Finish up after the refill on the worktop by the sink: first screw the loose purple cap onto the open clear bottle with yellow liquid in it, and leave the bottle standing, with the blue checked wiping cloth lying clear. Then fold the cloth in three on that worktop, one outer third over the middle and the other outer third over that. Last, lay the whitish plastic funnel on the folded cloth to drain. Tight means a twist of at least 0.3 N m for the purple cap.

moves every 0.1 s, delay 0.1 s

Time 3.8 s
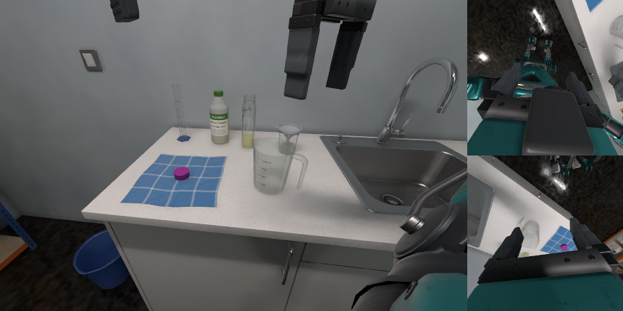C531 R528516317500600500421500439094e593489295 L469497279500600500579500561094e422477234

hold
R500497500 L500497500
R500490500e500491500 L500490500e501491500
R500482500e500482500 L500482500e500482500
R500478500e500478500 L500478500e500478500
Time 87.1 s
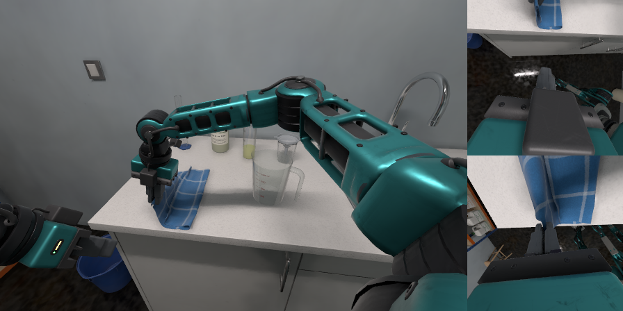C531 R447592342476597502596525490008e533526337 L441583302532584544592483465000e407484229

R522522497501500513500
R518522497501500510500
R514521498500500509500
R511519498500499507512
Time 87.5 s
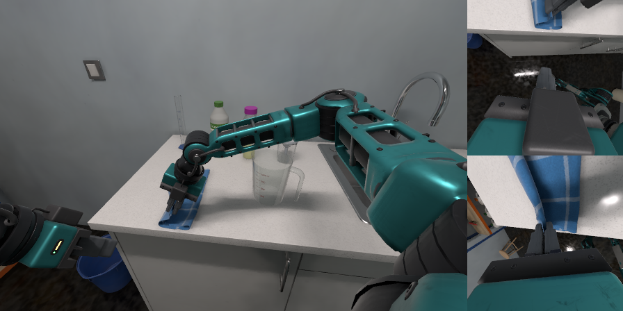C531 R457601341456590505589544491008e552532337 L441583302532584544592483465000e407484229

R507511499501500504500
hold
R500501500500500500500
hold
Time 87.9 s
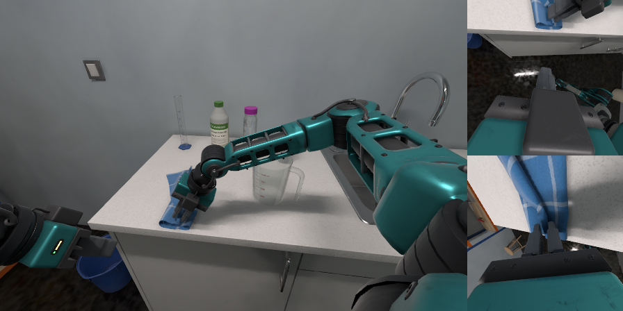C531 R460606341450586505586550491019e558535336 L441583302532584544592483465000e407484229

hold
R501498500
R507486500500500498500e505490499 Le500499500
R511475502500499496520
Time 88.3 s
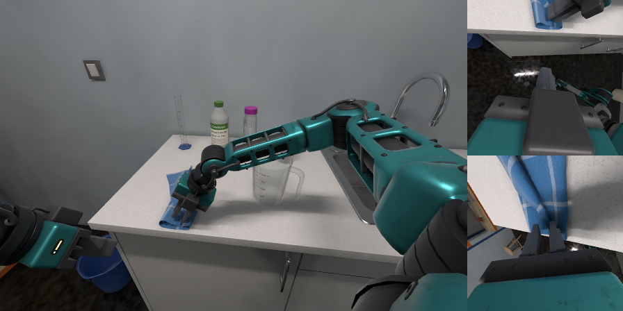C531 R460606341450586505586550491020e558535336 L441583302532584544592483465000e407484229

R502472512502497492500
R489474525504496487500 L501501502
R480479533505494484500 L504504510
R477483536506493485500 L509508520
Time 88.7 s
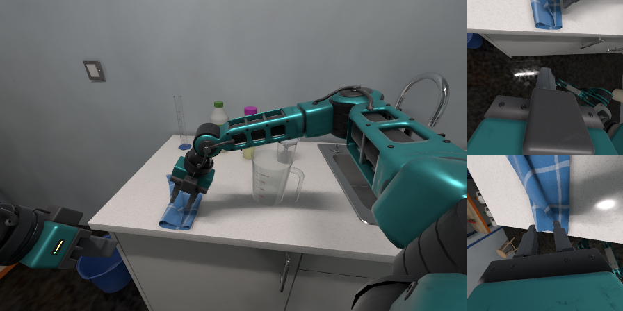C531 R461595346461592506592540496039e554529337 L441583302532584544592483465000e407484230

R478491536508491488500 L514512529
R479498535509488490500 L517515535
R479505535510486492500 L518515538
R479508536511486493500 L518515538
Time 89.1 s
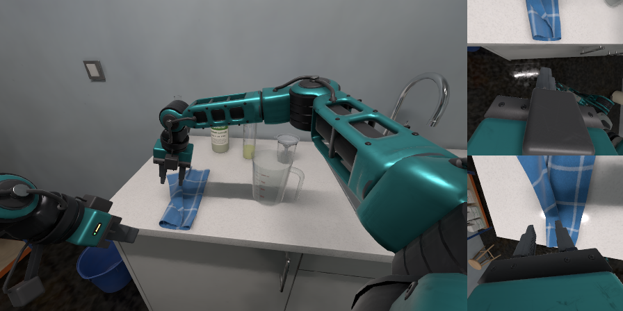C531 R451590362478597512597521513040e534526337 L447588314532584544592483465000e413490241

R480510537511486493500 L519515536
R480511536510486494500 L518514534
R482510532509488495500 L514511528
R486508525508490496500 L509508520
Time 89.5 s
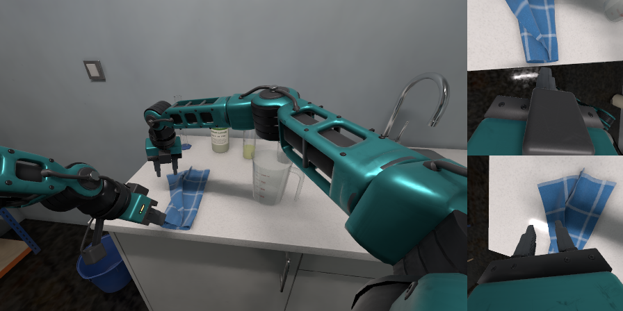C531 R442594377485596521593507535040e516530334 L455595330532584544592483465000e422499254

R492505514506494497500 L504504510
hold
R500500502 L500500500
hold
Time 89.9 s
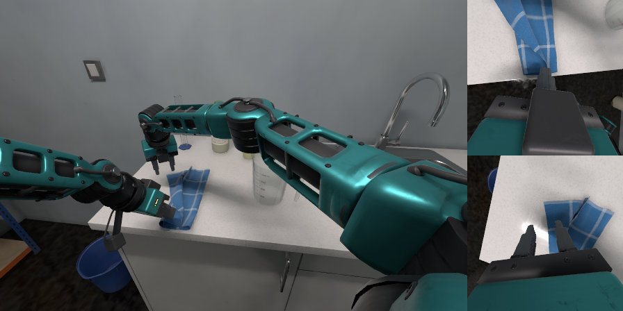C531 R438596384487595527590500544040e507533330 L457597336532584544592483465000e425503257

hold
R500510509502501502500 L499508507
R501519518505501503500 L498516514
R502523519505500502500 L498519515
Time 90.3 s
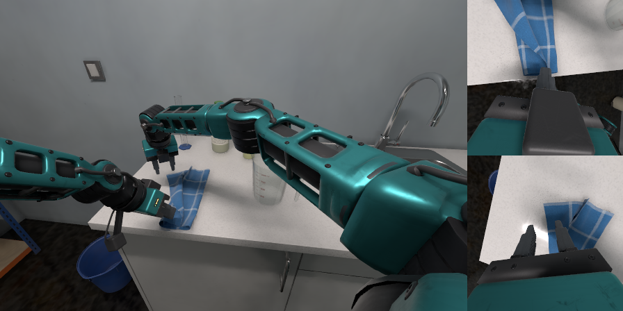C531 R438597386486595529590500544040e507534330 L457598337532584544592483465000e425505258

R501521515505500502500 L499517511
R500519508 L500516504
R500516503 L500515501
R500510501 L499509500
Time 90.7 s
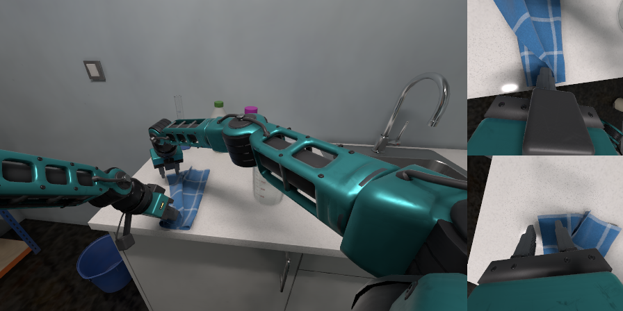C531 R439607392483592535590500543040e505541328 L457606341532584544592483464000e426514262

L500503500
hold
hold
hold
R500502500 L500503500
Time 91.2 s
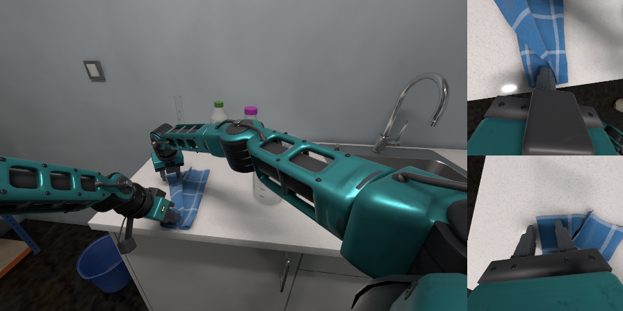C531 R439609392483592535590500543040e504543328 L457608342532584544592483465000e426515262

R500503500500500500492
R501503501 L500504499
R503502502500500500484
R504503502 L500505500
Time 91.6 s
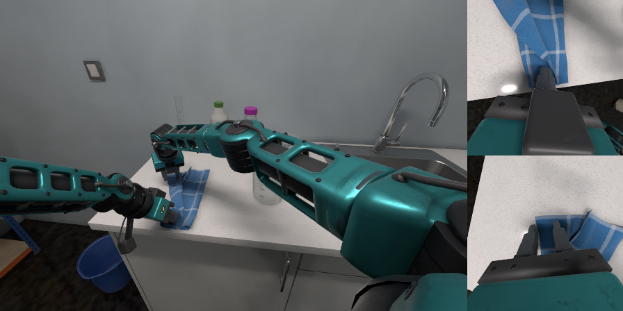C531 R439610393483592535590500543028e504543328 L457608342532584544592483465000e426515262

R503503502499500500490
R503504502499500500490
R503505502500500500492
R504505502
